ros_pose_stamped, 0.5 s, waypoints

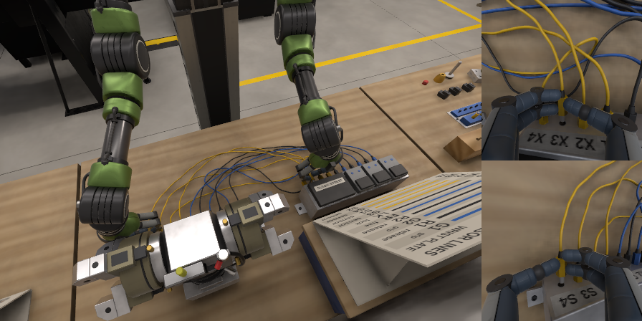R 580 -379 37, -11 34 -93, -9 93 35, 4, tips 0 -11 128, 12 9 131, -12 11 131. L 581 139 36, -6 -15 -99, 12 98 -15, 4, tips 0 11 128, 12 -9 130, -12 -11 131. Base. Camera 853 -192 691, -52 18 -84, 34 94 -1
right_pose: {position: {x: 0.5795, y: -0.3791, z: 0.0374}, orientation: {x: 0.052, y: -0.982, z: -0.178, w: 0.047}}
right_gripper: {position: 0.0035}
right_thumb: {thumb_x: 0.0000, thumb_y: -0.0107, thumb_z: 0.1284}
right_index: {index_x: 0.0115, index_y: 0.0085, index_z: 0.1305}
right_middle: {middle_x: -0.0115, middle_y: 0.0112, middle_z: 0.1313}
left_pose: {position: {x: 0.5813, y: 0.1390, z: 0.0359}, orientation: {x: -0.065, y: -0.995, z: 0.076, w: 0.025}}
left_gripper: {position: 0.0037}
left_thumb: {thumb_x: 0.0000, thumb_y: 0.0106, thumb_z: 0.1279}
left_index: {index_x: 0.0115, index_y: -0.0094, index_z: 0.1301}
left_middle: {middle_x: -0.0115, middle_y: -0.0109, middle_z: 0.1312}
base: {forward: 0.0000, left: 0.0000, turn_left: 0.000}

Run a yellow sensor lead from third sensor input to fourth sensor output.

right_pose: {position: {x: 0.5900, y: -0.3794, z: 0.0376}, orientation: {x: 0.046, y: -0.982, z: -0.178, w: 0.053}}
right_gripper: {position: 0.0000}
right_thumb: {thumb_x: 0.0000, thumb_y: 0.0032, thumb_z: 0.1204}
right_index: {index_x: 0.0115, index_y: -0.0044, index_z: 0.1226}
right_middle: {middle_x: -0.0115, middle_y: -0.0058, middle_z: 0.1183}
left_pose: {position: {x: 0.5943, y: 0.1379, z: 0.0357}, orientation: {x: -0.053, y: -0.995, z: 0.078, w: 0.026}}
left_gripper: {position: 0.0000}
left_thumb: {thumb_x: 0.0000, thumb_y: -0.0014, thumb_z: 0.1209}
left_index: {index_x: 0.0115, index_y: 0.0034, index_z: 0.1211}
left_middle: {middle_x: -0.0115, middle_y: 0.0050, middle_z: 0.1192}
